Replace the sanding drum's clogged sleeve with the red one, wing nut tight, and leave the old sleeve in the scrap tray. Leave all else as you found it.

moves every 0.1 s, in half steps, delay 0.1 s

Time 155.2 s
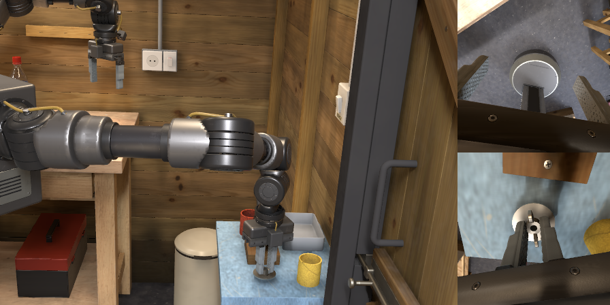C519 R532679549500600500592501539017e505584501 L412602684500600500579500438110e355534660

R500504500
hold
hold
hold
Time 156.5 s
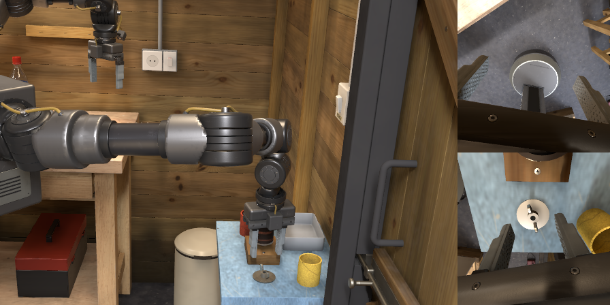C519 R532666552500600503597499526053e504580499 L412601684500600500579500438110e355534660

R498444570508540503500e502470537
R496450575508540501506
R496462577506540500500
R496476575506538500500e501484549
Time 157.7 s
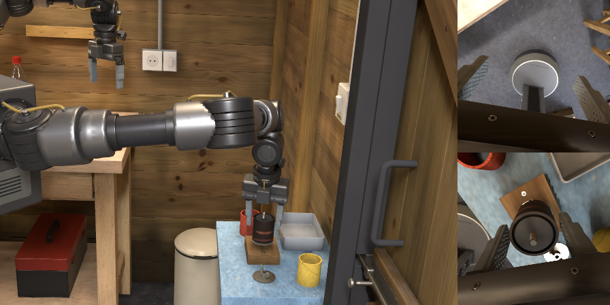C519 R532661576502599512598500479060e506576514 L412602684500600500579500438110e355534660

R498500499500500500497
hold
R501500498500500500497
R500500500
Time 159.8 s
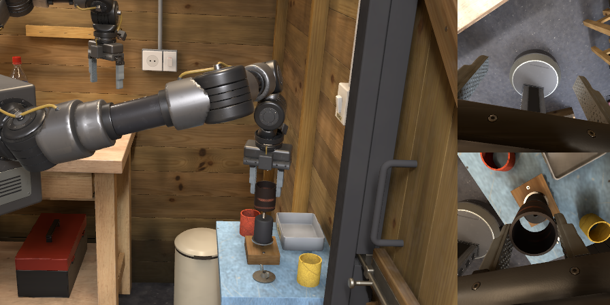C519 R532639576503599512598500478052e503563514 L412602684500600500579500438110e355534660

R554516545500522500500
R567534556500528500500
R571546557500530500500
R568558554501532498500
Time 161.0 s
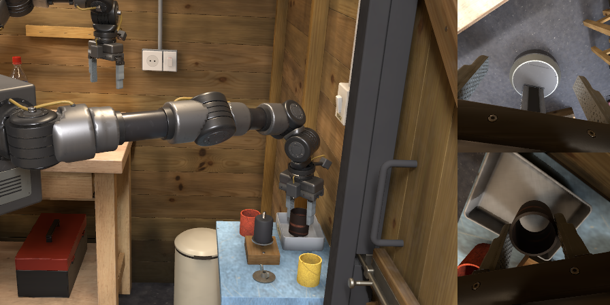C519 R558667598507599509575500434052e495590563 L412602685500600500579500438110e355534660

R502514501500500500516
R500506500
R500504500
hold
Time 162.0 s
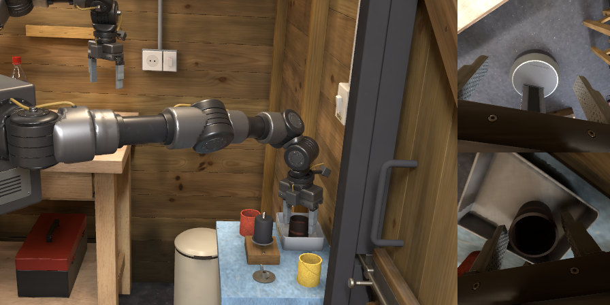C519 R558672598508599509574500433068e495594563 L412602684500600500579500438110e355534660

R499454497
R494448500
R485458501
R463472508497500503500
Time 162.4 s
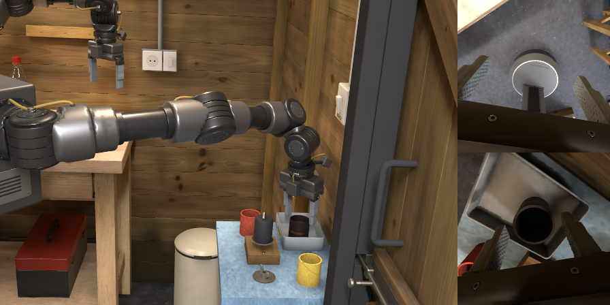C519 R557665598508599509574500433068e496589562 L412602684500600500579500438110e355534660

R438480514494500506500
R416490521494500506500
R405494523494500506505e515470459
R400502524494498506500e507470475
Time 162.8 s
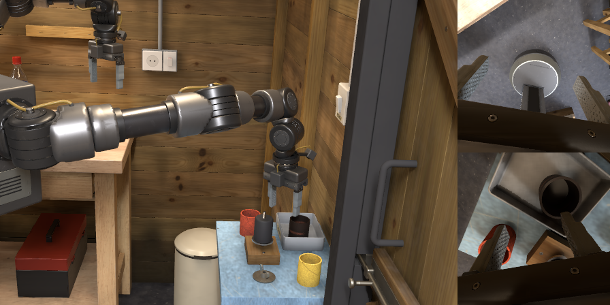C519 R545661601505600506574500433068e499582555 L412602685500600500579500438110e355534660

R401510520491500507500e501482492
R415512516494500506500e499486497
R440512514495500507497e496490505
R468508507e495490507
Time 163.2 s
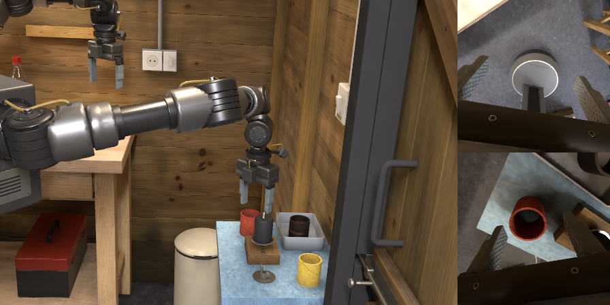C519 R527663605502600501574499433073e500577551 L412602685500600500579500438110e355534660

R487504502e499498504
hold
hold
hold
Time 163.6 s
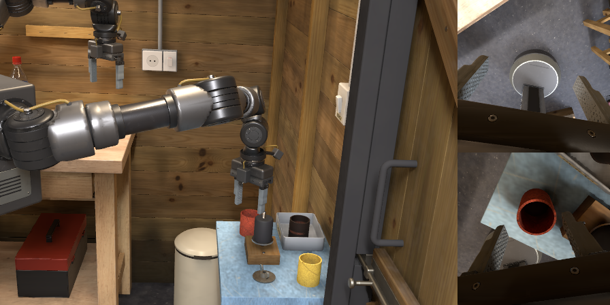C519 R524663605500600500574500433070e499576552 L412602684500600500579500438110e355534660

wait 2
R501516498
R503534497
R505544498
R504542499500500500497
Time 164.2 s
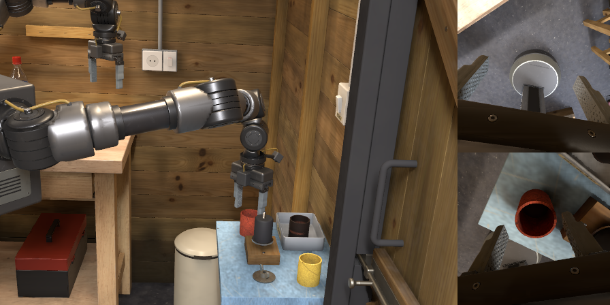C519 R524667605500600500574500433070e499578552 L412602684500600500579500438110e355534660

R500528500
R500512500
R499500502501500498497
R500498500500500500497
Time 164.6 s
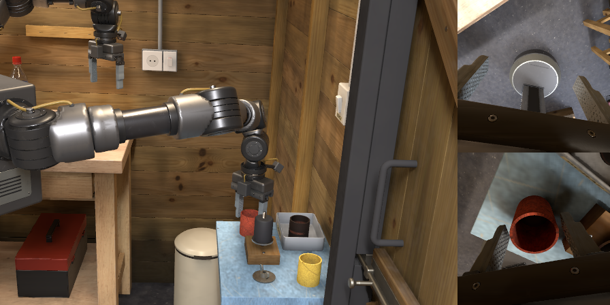C519 R525673605500600500574500433067e500582553 L412602685500600500579500438110e355534660

R500498500500500500497
R500500500500500500497
R500500500500500500497
R500500500500500500497
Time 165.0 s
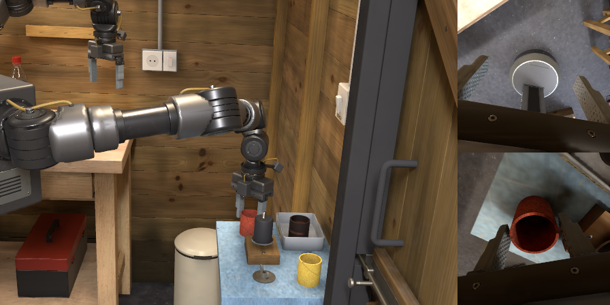C519 R525673605500600500575500433061e499582553 L412602684500600500579500438110e355534660

R498500499500500500497
R498500499500500500497
R500500500500500500497
R500498500500500500497
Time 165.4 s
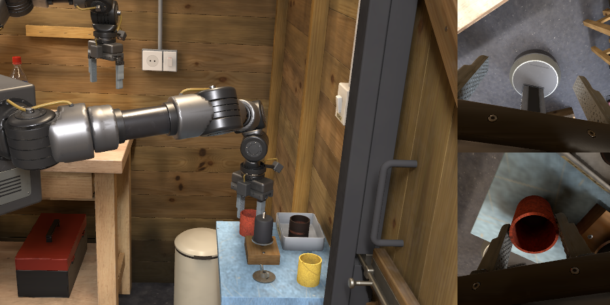C519 R525673605500600500575500433055e500582553 L412602684500600500579500438110e355534660

R500500500500500500497
R500500500500500500497
R500484500500500500497
R499458497500500500497
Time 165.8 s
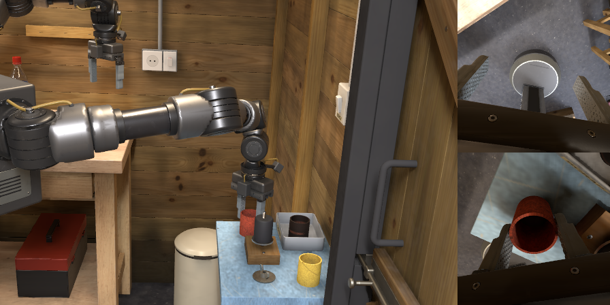C519 R525673605500600500575500433053e499582553 L412602684500600500579500438110e355534660

R499428491500500500497
R503412480500500500497e499438472
R508406465500500500497e498426463
R513412452500500500497e501432451
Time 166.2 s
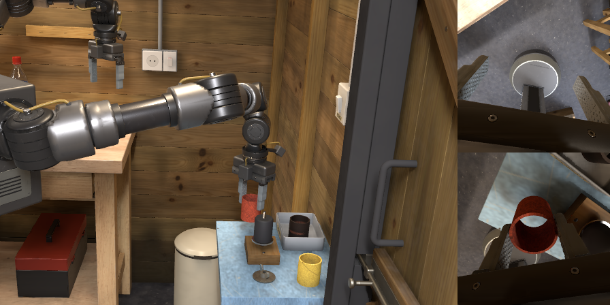C519 R525658602500600500575500433052e500574550 L412602685500600500579500438110e355534660

R514422437500500500497e503442439
R516430425e501444432
R518444415499500502497e501454426
R518458415
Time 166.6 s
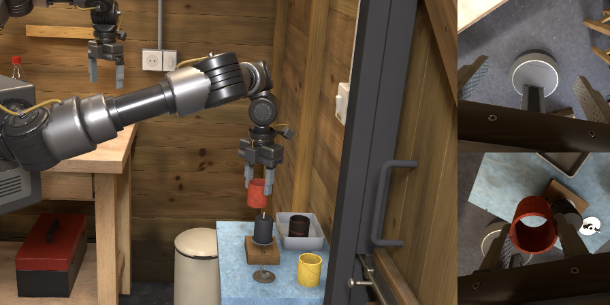C519 R528644591500600500574500433052e500562538 L412602685500600500579500438110e355534660

R516482427
R511504451498500499500
R507514475
R503510492
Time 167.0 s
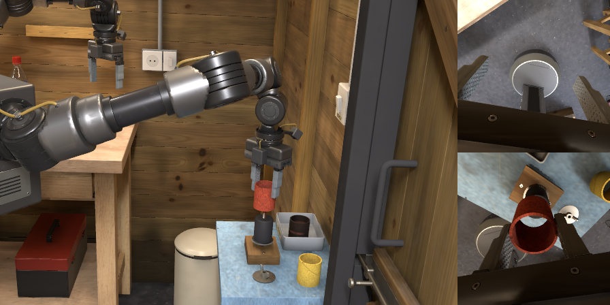C519 R531639577500600500574500433052e501559525 L412601684500600500579500438110e355534660

hold
hold
hold
R498514499
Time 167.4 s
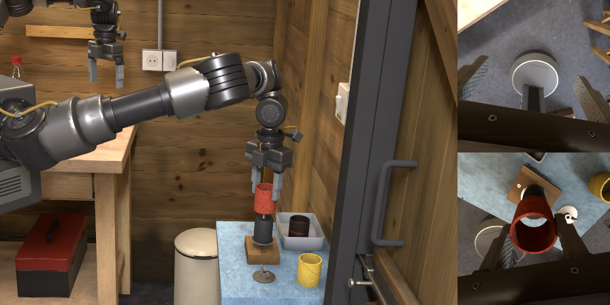C519 R532641576500600500575500433052e501559524 L412602685500600500579500438110e355534660

R498530499
R501536498
R501534498
R498542499
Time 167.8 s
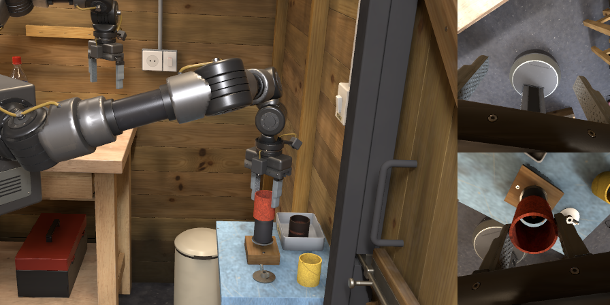C519 R532646575500600500575500433052e502562524 L412602684500600500579500438110e355534660

R496556501
R496562501500500500497
R496558499502500501497
R498540499501500503497
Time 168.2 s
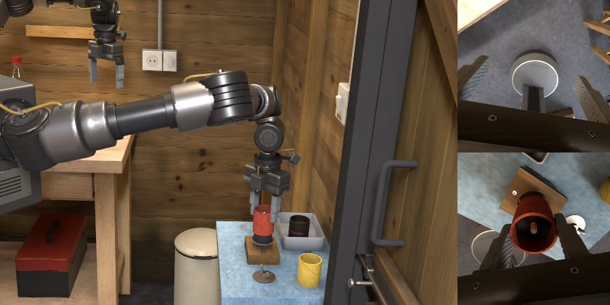C519 R532657575501600500574499433052e504568524 L412602684500600500579500438110e355534660

R497522501499500502520e500504506
R497508501e499500508
R498502499e499500502
Re501502498
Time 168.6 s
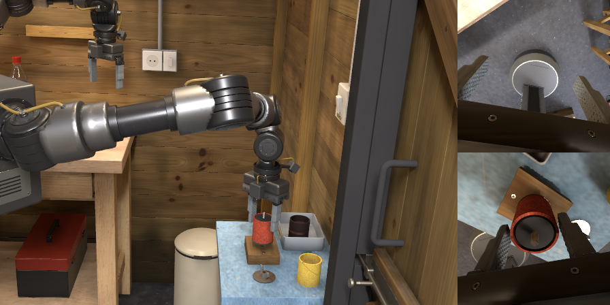C519 R531661576500600500574500433061e504570525 L412602684500600500579500438110e355534660

hold
hold
R500500500
hold
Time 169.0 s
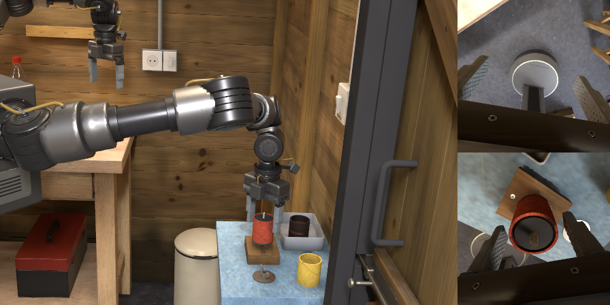C519 R531662575500600500574500433072e504570525 L412602684500600500579500438110e355534660

hold
hold
R498476499
R498452499500498500496
R498440493500490500500
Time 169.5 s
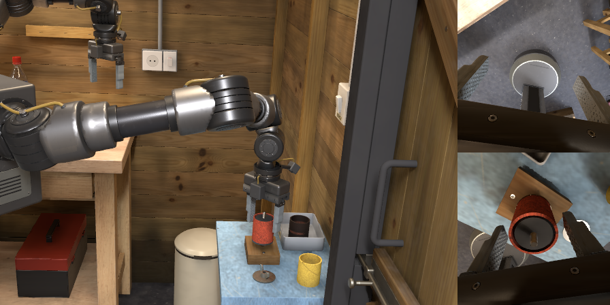C519 R531660575500600500574500433072e504570525 L412602684500600500579500438110e355534660

R498452482500482500491
R500474466500474500500
R503496450500468500494
R503518439500464500500e500502447
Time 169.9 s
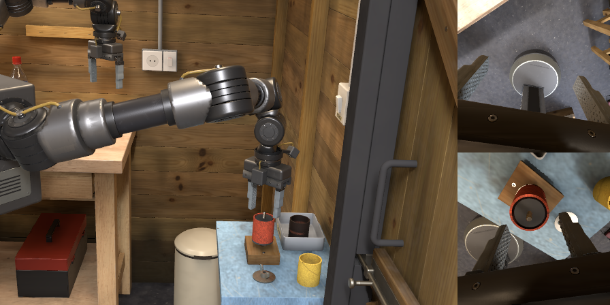C519 R531651572500600500581500442063e503565520 L412602685500600500579500438110e355534660

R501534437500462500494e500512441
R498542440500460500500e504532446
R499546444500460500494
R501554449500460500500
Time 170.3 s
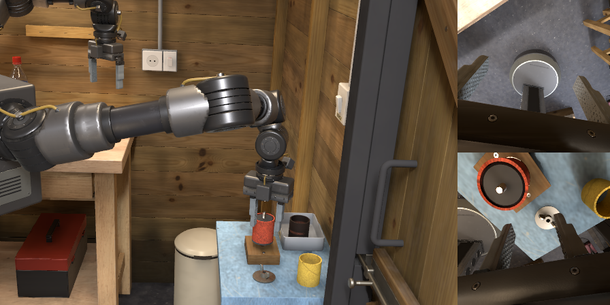C519 R532656560500600500594500465051e504568509 L412602684500600500579500438110e355534660

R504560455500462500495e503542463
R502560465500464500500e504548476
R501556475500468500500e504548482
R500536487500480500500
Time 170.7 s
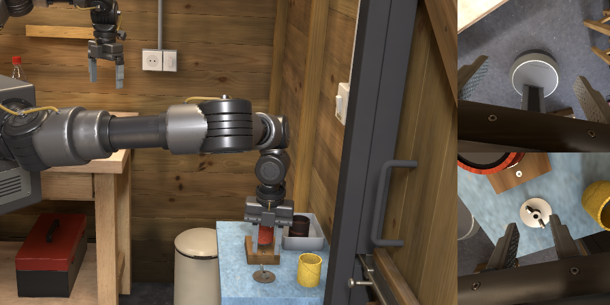C519 R532668551500600500600500492040e504576501 L412602684500600500579500438110e355534660

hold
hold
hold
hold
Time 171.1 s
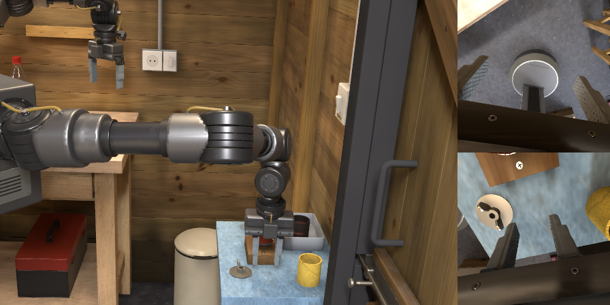C519 R532673549500600500600500501040e505580500 L412602684500600500579500438110e355534660

R472498507
R446496515
R429498521
R431504520
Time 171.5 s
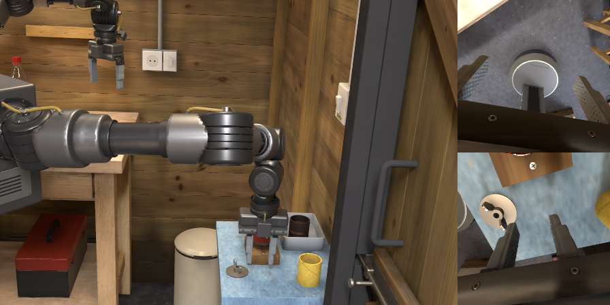C519 R527672550500600500600500501040e504580499 L412602684500600500579500438110e355534660

R452516515
R480526508
R495534502
R500536500500500500460
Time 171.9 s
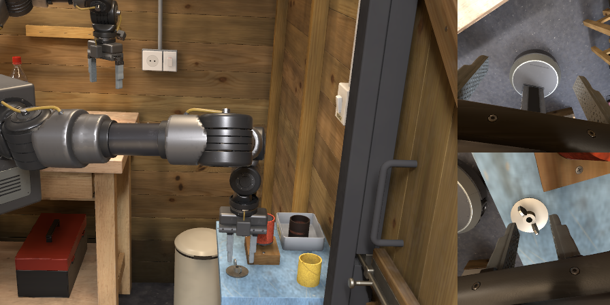C519 R518674553500600500600500501040e505581499 L412602684500600500579500438110e355534660

R501524498
R500510500
hold
hold
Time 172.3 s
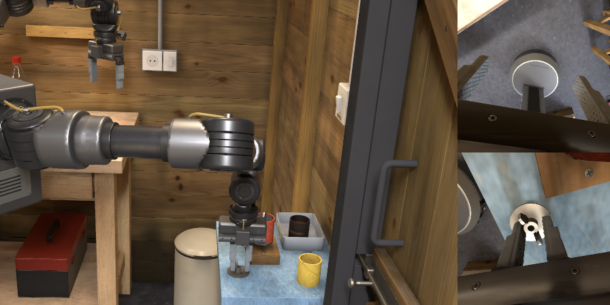C519 R517680553500600500600500501016e505583501 L412602684500600500579500438110e355534660

hold
hold
hold
R500476500500492500500
R502452501500482500500e496472494
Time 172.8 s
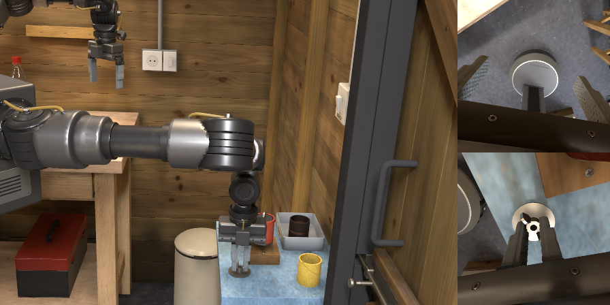C519 R517680553500600500600500501016e505583501 L412602684500600500579500438110e355534660

R503436503500474500500
R502432505500468500500
R507430511500464500500
R512432515500462500500
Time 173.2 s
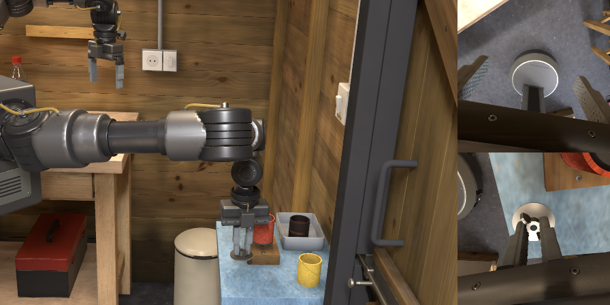C519 R518669554500600500599500517016e504578499 L412602684500600500579500438110e355534660

R516434521498462499500
R516438527498464499500
R518442534500464500500
R523448538500464500500
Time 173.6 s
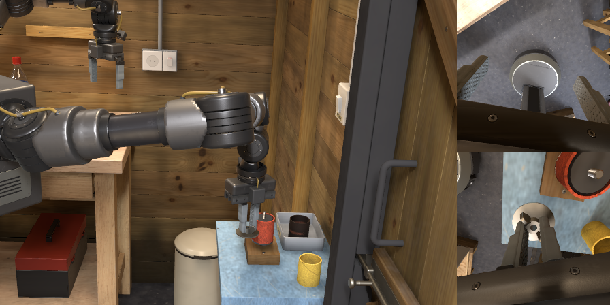C519 R521656558500600500591500542016e504572502 L412602684500600500579500438110e355534660

R527456544500464500500e498464552
R531464549500464500500
R534476555500464500500
R534492553500466500500
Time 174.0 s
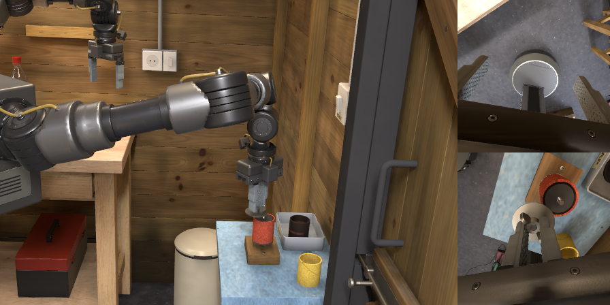C519 R527646568499600500575500566016e503565512 L412602684500600500579500438110e355534660

R527508544501470498500
R518520528501476498500
R509516512501486498500
hold
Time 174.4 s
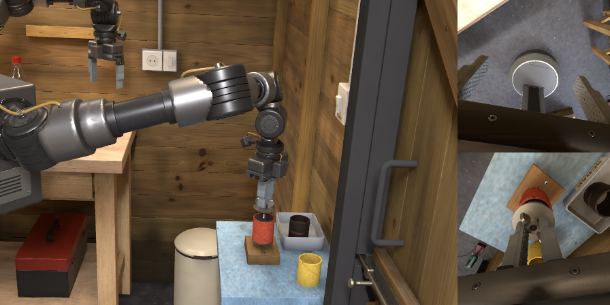C519 R532648576500600500560500580016e503564523 L412602685500600500579500438110e355534660

hold
R498498499500500500500
hold
R500502500
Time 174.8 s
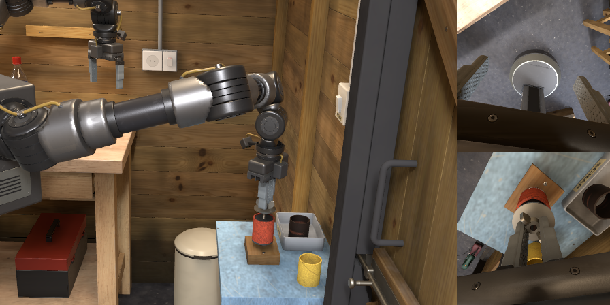C519 R532648576500600500560500580016e503565523 L412602684500600500579500438110e355534660

R501506498
R499508497
R498510499
R500512500
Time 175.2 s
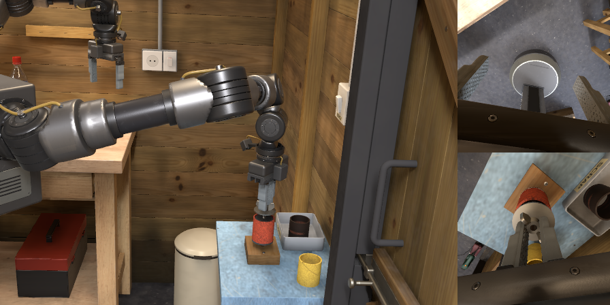C519 R532649575500600500560500580016e503565523 L412602684500600500579500438110e355534660

R500516500
R500514500
R500508500
hold
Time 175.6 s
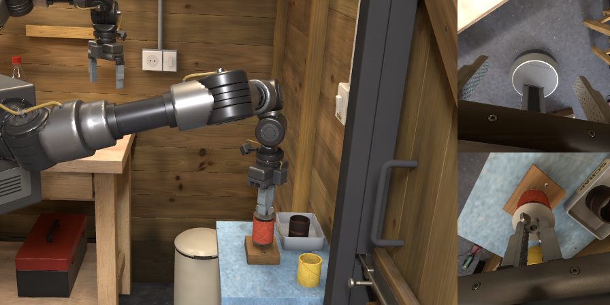C519 R532652576500600500560500580016e504567524 L412602684500600500579500438110e355534660

hold
R500498500500536500500
R500498500500574500500
R500498500500598500500e501508496
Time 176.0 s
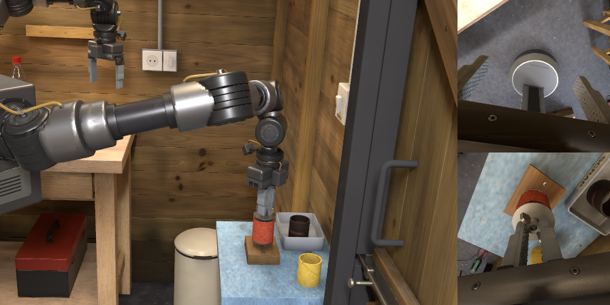C519 R532652576500600500571500570016e504568524 L412602684500600500579500438110e355534660

R501498498500604500500e500500500
R501498498500608500500e498494499
R500496500500608500500
R500496500500608500500e499496502
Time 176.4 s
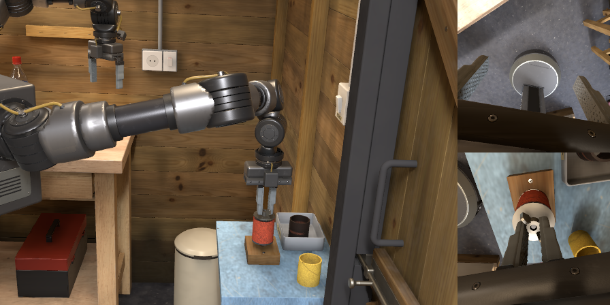C519 R532652575500600500599500515016e504568523 L412602685500600500579500438110e355534660

R500496500500608500500
R500496500500608500500e500500500
R500496500500602500500e498494499
R500494500500572500500
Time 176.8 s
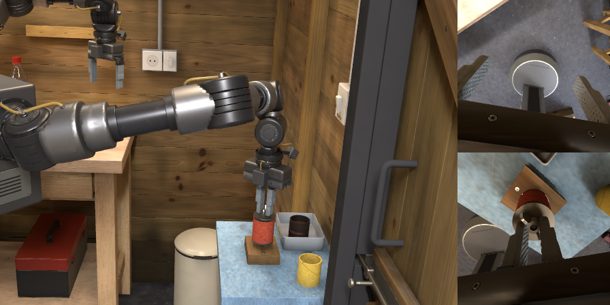C519 R532652575500600500576500435016e504569523 L412602685500600500579500438110e355534660

R501496498500538500540
R503496499500518500540
R503496499500510500540
R500498500500504500533
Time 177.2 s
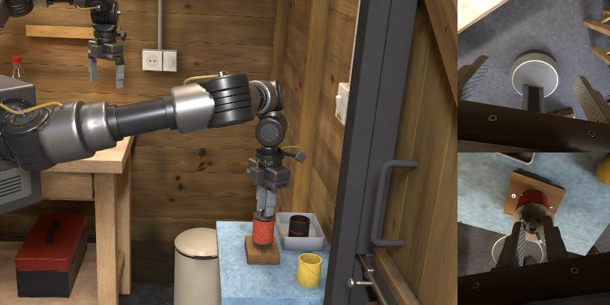C519 R532652575500600500556500417031e504568523 L412602684500600500579500438110e355534660

R498500499
R498500499500500500500
hold
hold
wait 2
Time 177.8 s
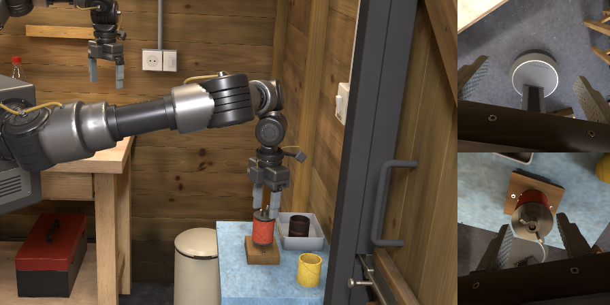C519 R532652575500600500555500417057e504568523 L412602684500600500579500438110e355534660

R522492497500484500500
R544486495500470500500
R557488495500462500500
R555496494500462500500e494492534
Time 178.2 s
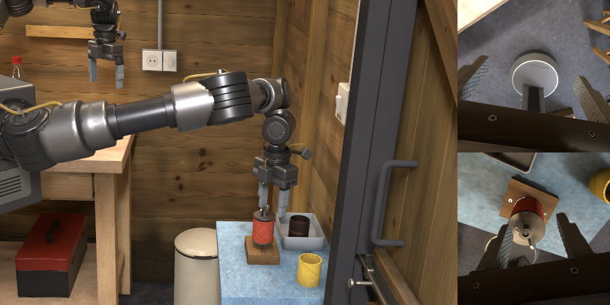C519 R538650575500600500566500425057e504568525 L412602684500600500579500438110e355534660

R540500476500462500500
R519500458499464497500
R489502449501464498500
R466502458501462498500
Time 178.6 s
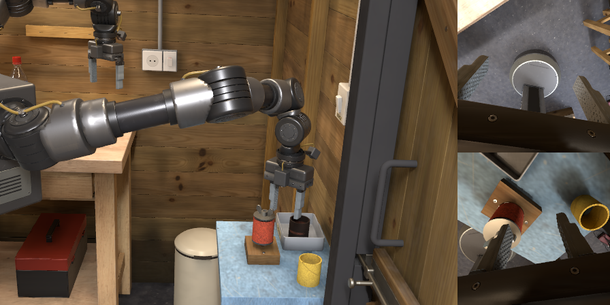C519 R544650570500600500583500445058e503566527 L412602685500600500579500438110e354534660

R453502483500460500500
R453500517500460500500
R468498552499462502500
R489498572497462501500
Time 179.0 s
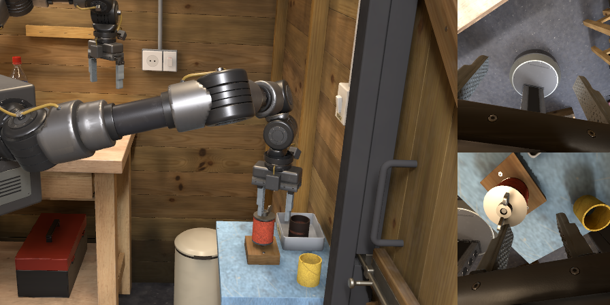C519 R537651567500600501594500466057e503565518 L412601684500600500579500438110e355534660

R515498578500462500500e489490590
R533498567502462501500
R547498534502462501500
R549498501500462500500e497516533
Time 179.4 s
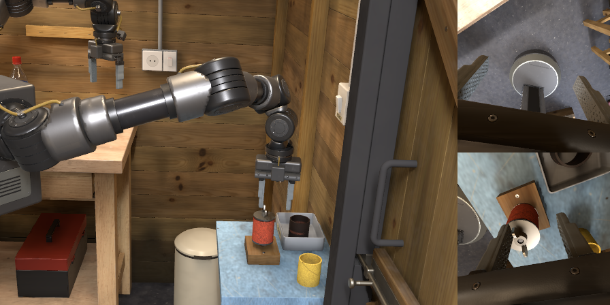C519 R539650582499600500600501496058e502564533 L412602685500600500579500438110e355534660

R538500465501462498500
R519500447501462498500
R490500445501462498500e512498432
R467498463500462500500
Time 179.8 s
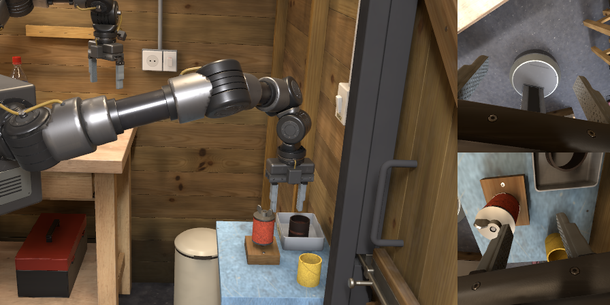C519 R545650576500600500597500523057e502565535 L412602685500600500579500438110e355534660

R448500492500462500500
R441502523498462499500
R447500553500462500500
R464498570499462502500
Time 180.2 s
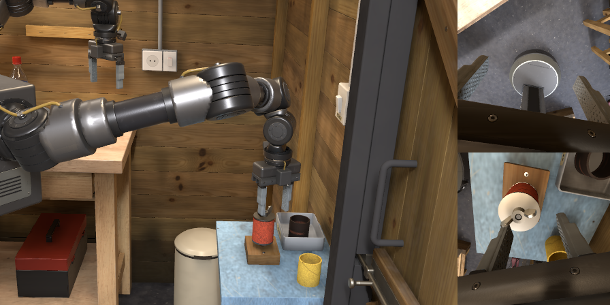C519 R536651575501600500588499547057e503564525 L412601684500600500579500438110e355534660

R495498568499462502500
R521500554500462500500
R542502524502462501500
R551502495502462501500e498512525
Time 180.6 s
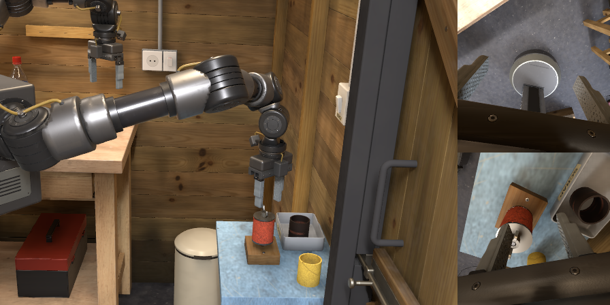C519 R534650586500600499575501567058e501564537 L412602685500600500579500438110e355534660

R542500466500464500500e504510489
R524500451501462498500e511506464
R489502454501462498500e513498441
R459502466500462500500
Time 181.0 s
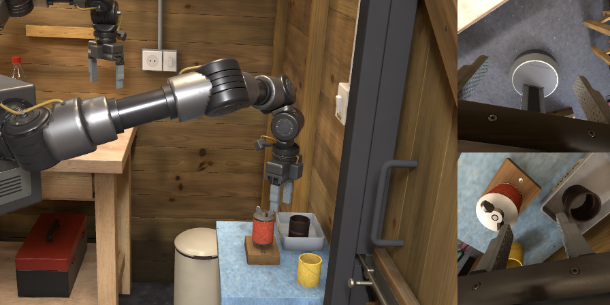C519 R542651581500600500551500586057e501565538 L412602685500600500579500438110e355534660

R436500490500462500500
R427500514500462500500
R436500536499462502500
R456500550499462502500
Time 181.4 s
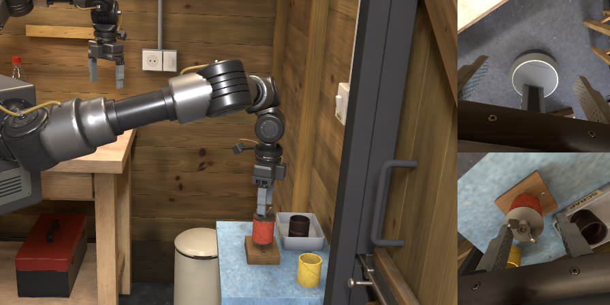C519 R530651580501600500526500596057e502563528 L412601684500600500579500438110e355534660

R494500551500462500500
R525500543502462501500
R548498519502462501500e497512539
R553498496500462500500e499514521
